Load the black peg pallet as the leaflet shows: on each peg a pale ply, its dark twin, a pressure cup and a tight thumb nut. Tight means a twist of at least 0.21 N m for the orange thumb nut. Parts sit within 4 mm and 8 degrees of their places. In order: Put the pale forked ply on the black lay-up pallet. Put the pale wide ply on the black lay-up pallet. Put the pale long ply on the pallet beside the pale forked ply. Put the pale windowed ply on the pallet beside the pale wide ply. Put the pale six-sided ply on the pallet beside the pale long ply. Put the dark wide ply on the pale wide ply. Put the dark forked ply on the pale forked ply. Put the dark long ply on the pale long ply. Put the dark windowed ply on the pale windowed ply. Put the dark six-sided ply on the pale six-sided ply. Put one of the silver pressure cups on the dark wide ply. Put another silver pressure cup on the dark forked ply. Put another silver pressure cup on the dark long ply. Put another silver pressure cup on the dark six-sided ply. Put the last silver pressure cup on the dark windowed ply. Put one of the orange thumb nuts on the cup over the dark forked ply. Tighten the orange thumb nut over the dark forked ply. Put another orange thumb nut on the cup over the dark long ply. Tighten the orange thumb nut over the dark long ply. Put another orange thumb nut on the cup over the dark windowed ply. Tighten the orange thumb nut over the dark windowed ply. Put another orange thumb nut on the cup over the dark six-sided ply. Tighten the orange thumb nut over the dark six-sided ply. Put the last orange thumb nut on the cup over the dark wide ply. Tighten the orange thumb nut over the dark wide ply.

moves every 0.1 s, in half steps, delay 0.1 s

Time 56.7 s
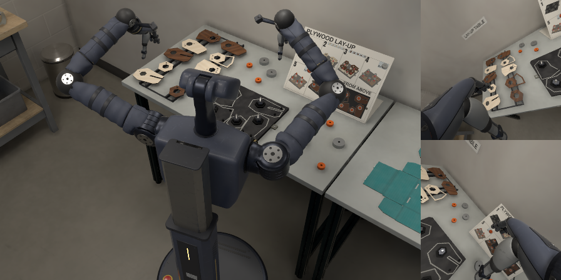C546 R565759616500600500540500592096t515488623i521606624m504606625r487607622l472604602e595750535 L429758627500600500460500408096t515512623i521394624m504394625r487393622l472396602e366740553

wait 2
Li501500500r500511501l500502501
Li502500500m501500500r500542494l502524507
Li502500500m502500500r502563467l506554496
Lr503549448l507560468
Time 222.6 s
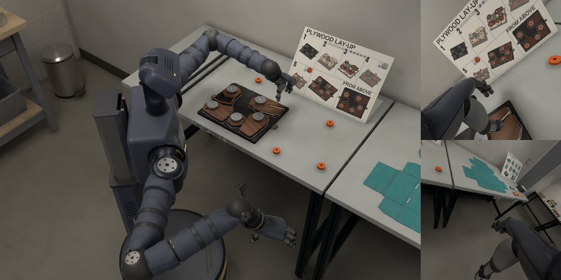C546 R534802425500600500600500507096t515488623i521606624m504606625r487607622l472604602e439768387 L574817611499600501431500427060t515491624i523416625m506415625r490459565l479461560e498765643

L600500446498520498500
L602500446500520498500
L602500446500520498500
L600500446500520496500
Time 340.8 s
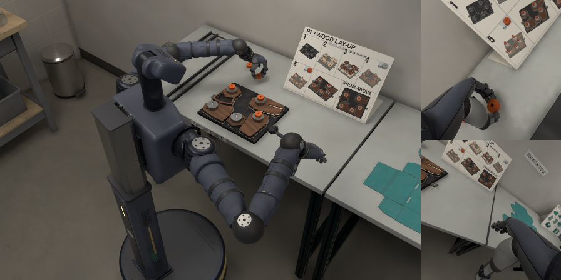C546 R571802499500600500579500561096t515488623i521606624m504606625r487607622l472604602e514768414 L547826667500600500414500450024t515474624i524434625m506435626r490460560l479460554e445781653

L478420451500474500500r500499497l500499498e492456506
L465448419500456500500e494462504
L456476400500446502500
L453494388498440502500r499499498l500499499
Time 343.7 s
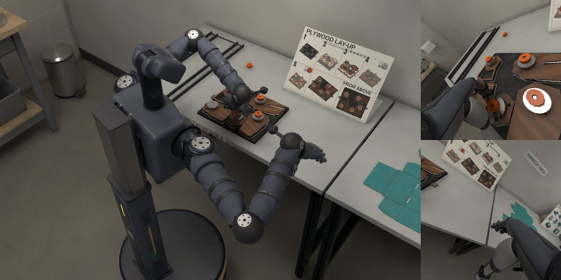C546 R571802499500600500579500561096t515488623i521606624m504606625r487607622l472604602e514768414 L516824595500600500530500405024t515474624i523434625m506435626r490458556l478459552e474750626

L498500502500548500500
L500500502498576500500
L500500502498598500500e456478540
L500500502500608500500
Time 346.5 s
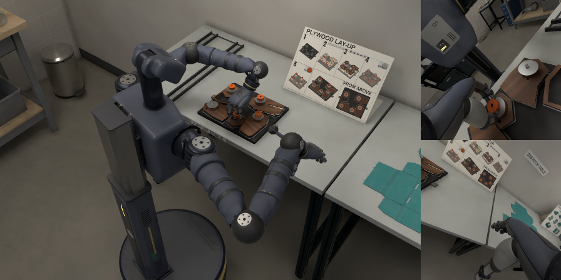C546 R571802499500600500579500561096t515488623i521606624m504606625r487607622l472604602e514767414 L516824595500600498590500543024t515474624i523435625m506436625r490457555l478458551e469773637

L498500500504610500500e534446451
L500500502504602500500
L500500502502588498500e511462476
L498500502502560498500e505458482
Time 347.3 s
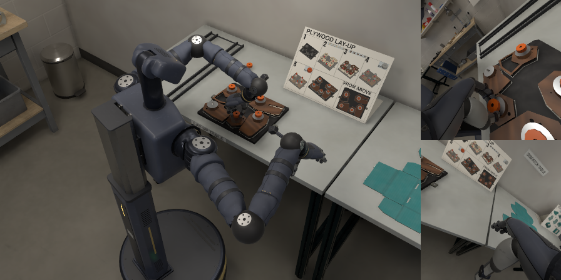C546 R571802499500600500579500561096t515488623i521606624m504606625r487607622l472604602e514767414 L516824595499600499586500448024t516474624i523434625m506435625r490457555l478458551e477757625

hold
Le498520508
Le499534512
Lt499492498i500504499m500504499e498530510
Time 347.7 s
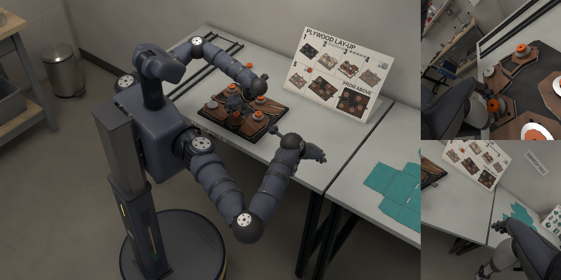C546 R571802499500600500579500561096t515488623i521606624m504606625r487607622l472604602e514768414 L516824595499600499586500448024t515474624i523434625m506435625r490457555l478458551e477760626

L500500502500498498500t501500500i500500501m500501500
L500500500500488498500t500501500i500498500m500499500
L500500500502472500500t500502500i500497500m500497500
L500500502500446500500t500503500i500496500m500496500
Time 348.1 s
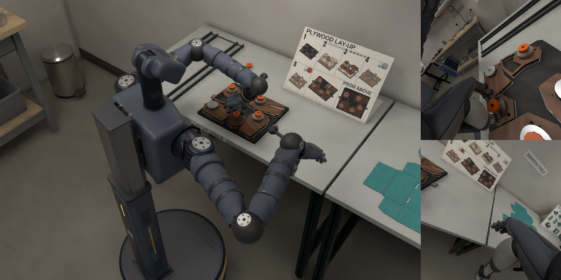C546 R571802499500600500579500561096t515488623i521606624m504606625r487607622l472604602e514767414 L516824595500600499589500455028t515476624i524433626m506434626r490457555l478458551e477762627

L500500500500416500500t500505500i500495500m500493500r500501502l500501501e487514519
L498500500500396500500t500503500r500502506l501503503
L498500502500390500500t500501500r500501504l501502506e466508541
L500500502500390500500r500501503l501501504
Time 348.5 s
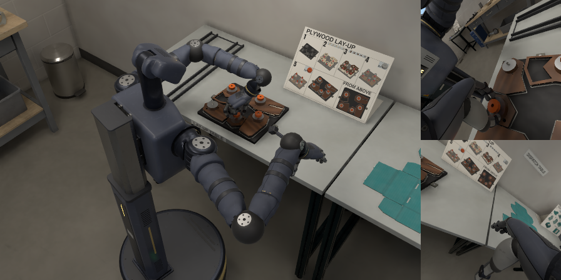C546 R571802499500600500579500561096t515488623i521606624m504606625r487607622l472604602e514767414 L516825594500600500598500519038t515480624i524428626m506427626r490459559l478460553e474766630

L500498500500390498500r500501505e442504559
L500500500498390498500l500500502
L500500502498388498500m500501499r500500504e421496563
L498500500498388500500l500500502
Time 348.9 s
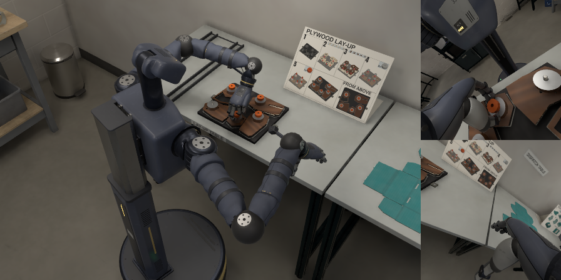C546 R571802499500600500579500561096t515488623i521606624m504606625r487607622l472604602e514767414 L516825595500600501541499591038t515480624i524427626m506427626r490460565l478460557e458767645

L498498500500390500500e412480552
L500498500500392498500
L500498500500398498500l501500501e429454527
L498500500498408498500
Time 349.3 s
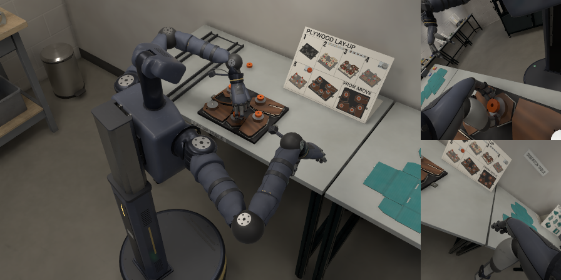C546 R571802499500600500579500561096t515488623i521606624m504606625r487607622l472604602e514767414 L516825595499600501461499592037t515480624i524427626m506427625r490460566l478460559e442760654

L500498498500428496500e466436499
L500498498500444498500l500501501
L500498500500450500500e495430480
L498500500500452500500
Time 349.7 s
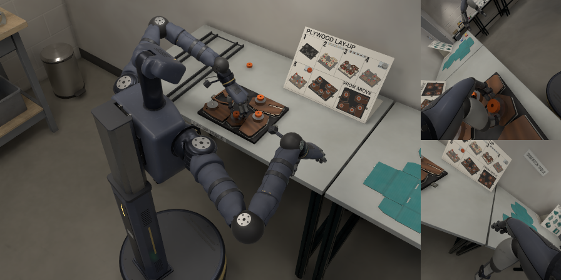C546 R571802499500600500579500561096t515488623i521606624m504606625r487607622l472604602e514768414 L516824595500600500426499567037t515480624i524427626m506427625r490460566l479461560e437750653

L498500498500452500500e509434468
L498500498500452500500e505474486
L500500500500454500500e500518508
L500500502500452500500e499544520
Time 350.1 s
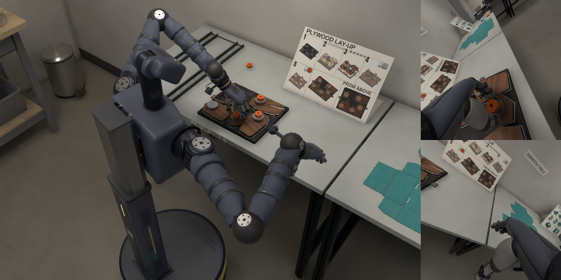C546 R571802498500600500579500561096t515488623i521606624m504606625r487607622l472604602e514767414 L516824594499600501407499537037t515480624i524427626m506427625r490460566l479461560e438738648

L500500502500448500500e507558520
L502500502500430500500
L502500500500410500500
L502500498500396500500
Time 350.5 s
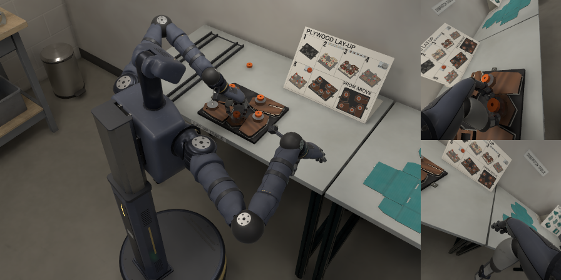C546 R571802499500600500579500561096t515488623i521606624m504606625r487607622l472604602e514768414 L516824595499600500401499489037t515480624i524427626m506427625r490460566l479461560e441748651

L500500498502390500500
L500500500502390500500e593498436
L500500500500390502500
L498502500500388502500e575500431
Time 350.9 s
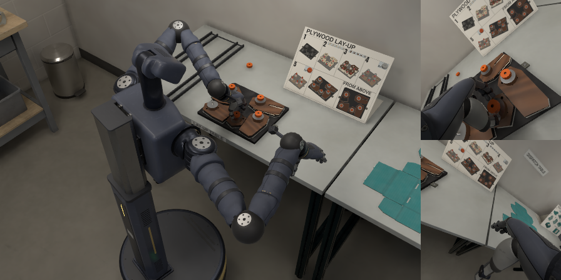C546 R571802499500600500579500561096t515488623i521606624m504606625r487607622l472604602e514767414 L516824595501600499449499414037t515480624i524427626m506427625r490460566l479461560e463749638

L498502498502388502500
L498500498502400504500e548508450
L498500498500416504500e532490457
L498500500500448502500
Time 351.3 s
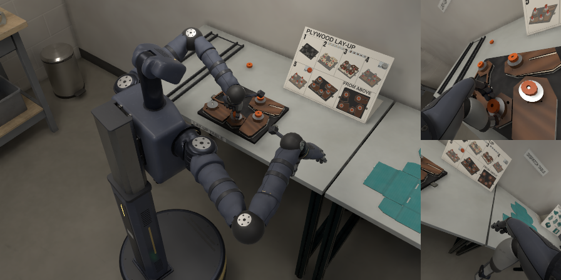C546 R571802499500600500579500561096t515488623i521606624m504606625r487607622l472604602e514768414 L516824595500600500522500403037t515480624i524427626m506427625r490460566l479461560e473749627

L498500500500480500500
hold
L500500500
hold
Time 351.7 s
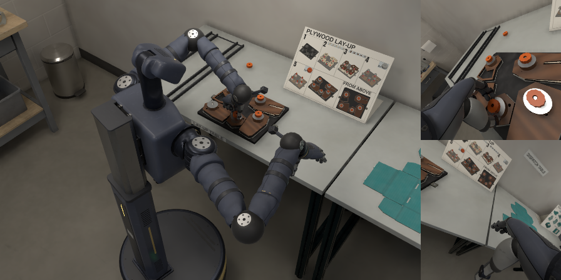C546 R571802499500600500579500561096t515488623i521606624m504606625r487607622l472604602e514767414 L516824595500600500531500405037t515480624i524427626m506427625r490460566l479461560e474749626

hold
hold
L500500500
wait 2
L500500500500502500500t500495500i500506499m500504500
hold
L500500500500504500500i500505500m500504500
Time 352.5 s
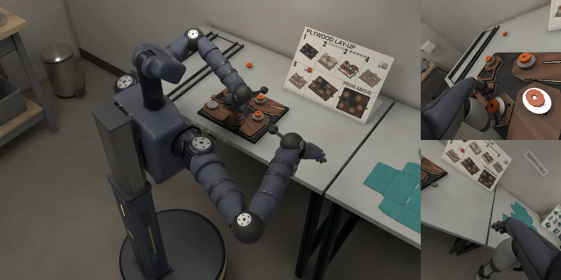C546 R571802499500600500579500561096t515488623i521606624m504606625r487607622l472604602e514767414 L516824595500600500530500405032t515477624i524431625m506430625r490460566l479461560e474749626

L500500500500506500500t500499500i500504500m500504500
L500500500500508500500t500501500i500499500m500504500
L500500500500514500500m500504500e496490500
L500500500500530500500t500494499i499503499m500502499l500500499
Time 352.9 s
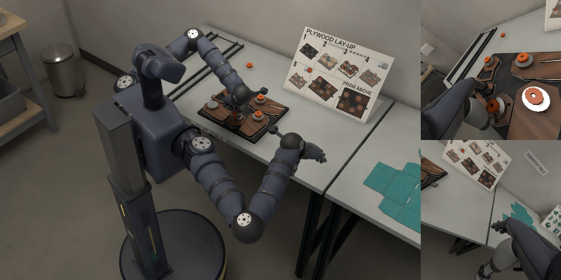C546 R571802499500600500579500561096t515488623i521606624m504606625r487607622l472604602e514768414 L516825595500600500525500403029t515476624i524432625m506433625r490460566l479461560e474748626

L500500500500548500500t501487497i499507499m500504498r500500497l501500497
L502500500500574500500t501490498i499506499m500503498
L502500500500598500500t500490498i499506499m500504499r500500497l501499497e454476542
L500498502498606498500t501489498i499507499r500500497l501499497
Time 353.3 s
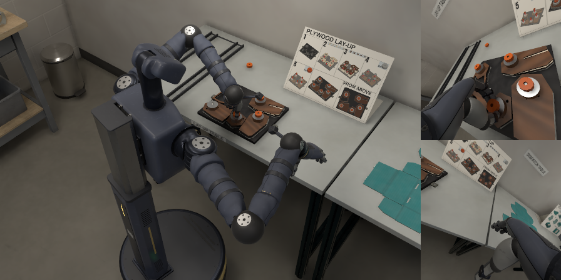C546 R571802499500600500579500561096t515488623i521606624m504606625r487607622l472604602e514768414 L516825595499600500479500402025t515474624i523434625m506434625r490460563l479461557e467745632

L500498500498608500500t501487497i499507498m500505498e428488559
L502500500500608500500t501485496i499508498m500506498r500500497l500500498
L502500500500608498500t501484496l500500498e414504560
L500500498500604498500r500499497l500500498
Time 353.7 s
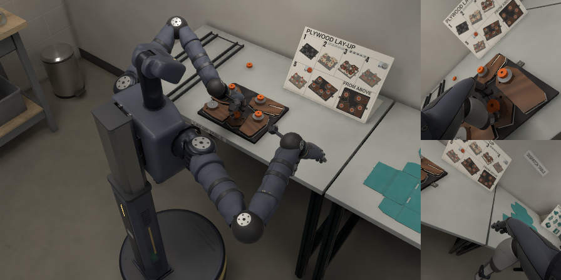C546 R571802499500600500579500561096t515488623i521606624m504606625r487607622l472604602e514768414 L516825595499600500414499450025t515474624i523435625m506435625r490460560l479460554e450744645

L500500498500598500500l500499498e432502537
L500500500498582500500e451490518
L500500498498564500500r500499498l500499499e472478503
L500500498500554500500
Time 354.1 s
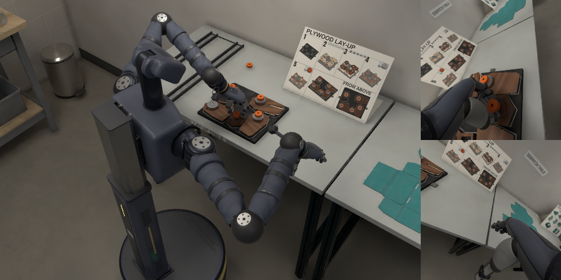C546 R571802499500600500579500561096t515488623i521606624m504606625r487607622l472604602e514768414 L516825595499600500401499515024t515474624i523434625m506435625r490459557l479459552e439741649

L500500498500550500500
L502500500498550500500r499498499l500499499
L502500500500550498500e493550522
L500500498500550498500e489584534
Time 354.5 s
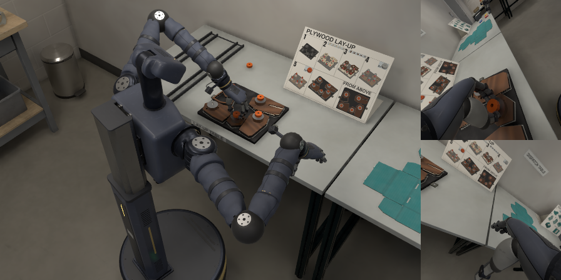C546 R571802499500600500579500561096t515488623i521606624m504606625r487607622l472604602e514768414 L516825595499600500414499551024t516474624i523434625m506435625r490457556l478458551e437744651

L500500500500552500500e495594530
L500500498500558500500e507596520
L500500498500576500500e524604507
L500500500500594500500
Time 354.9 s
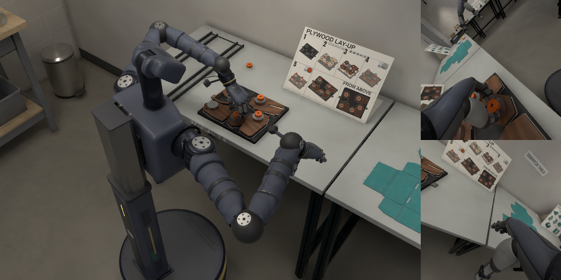C546 R571802499500600500579500561096t515488623i521606624m504606625r487607622l472604602e514767414 L516825595500600501437500578025t516474624i523434625m506435625r490457556l478458551e437759655

L500500500500604502500t499484495
L500500498500608502500
L500500498500610500500e588512450
L498500498502610500500
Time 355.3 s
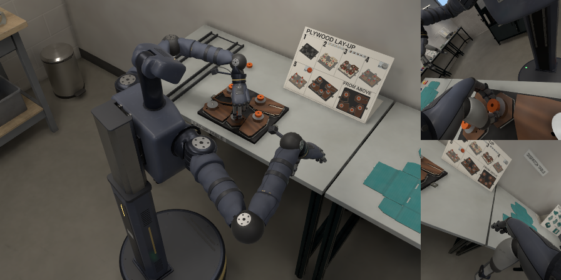C546 R571802499500600500579500561096t515488623i521606624m504606625r487607622l472604602e514767414 L516825595500600500518500598024t516474624i524434625m506435625r490457556l478458551e455773648

L498500500502610500500e582490440
L500500500502610502500e571480437
L500500500504610502500e563472437
L500498500504610500500e553454440
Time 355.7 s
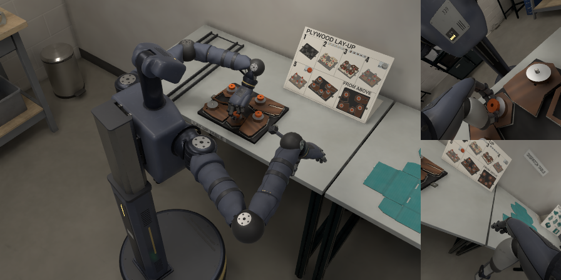C546 R571803499500600500579500561096t515488623i521606624m504606625r487607622l472604602e514768414 L516825595501600499585500553024t516474624i524434625m506435625r490457556l478458551e470770635

L500500500502612500500e540446446
L498500500504608500500e528458457
L500498500504596500500t498485496i499509497e519456465
L500498500502580500500e511462476
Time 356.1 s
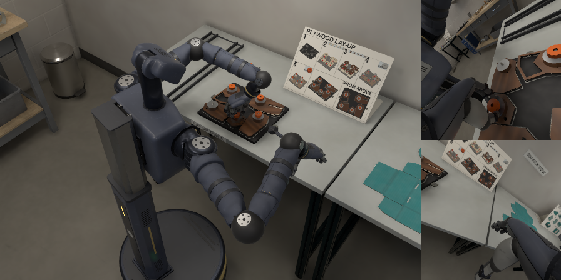C546 R571802499500600500579500561096t515488623i521606624m504606625r487607622l472604602e514768414 L516825595501600499599499484024t516473624i524434625m506435625r490457556l478458551e476762628

L500500500502546500500
L500498500504516500500
hold
hold
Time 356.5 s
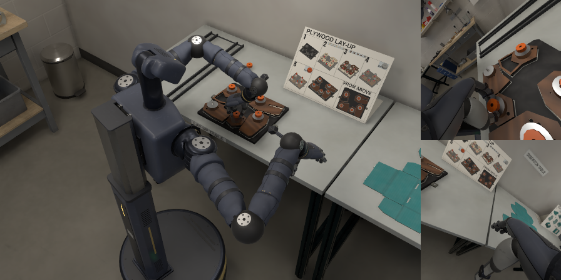C546 R571802499500600500579500561096t515488623i521606624m504606625r487607622l472604602e514767414 L516825595500600499586500448024t515473624i524434625m506434625r490457556l478458551e477757625

hold
Le498514506
Le498528510
Lt500489497i499507498m500505498e498524508
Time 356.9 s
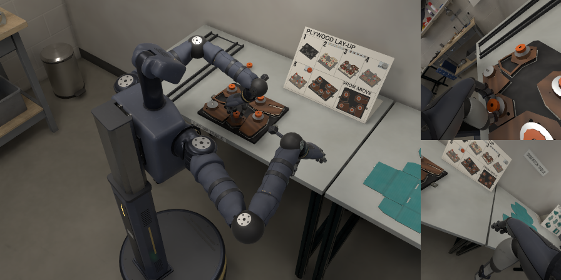C546 R571802499500600500579500561096t515488623i521606624m504606625r487607622l472604602e514768414 L516825595500600500586500448024t515473624i524434625m506434625r490457556l478458551e477758625

L498500500500498500500t500496499i500503499m500502499
L498498500500494500500t500501500i500499500m500499500
L500498500500482500500t500502500i500498500m500498500
L500500500500466500500t500502500i500497500m500497500
